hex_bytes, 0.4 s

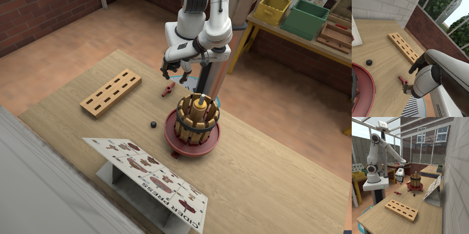R 47 623 612, 0 100 -1, -95 0 30, 27, tips 22 32 176, 22 100 177, 9 62 104, -14 57 93, -30 56 83. Base. Camera 783, 7 84 54, 100 -8 0

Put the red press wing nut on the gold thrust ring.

62A984B737FD807B1CC3780080080080080080080080080080080D806800800800800800800
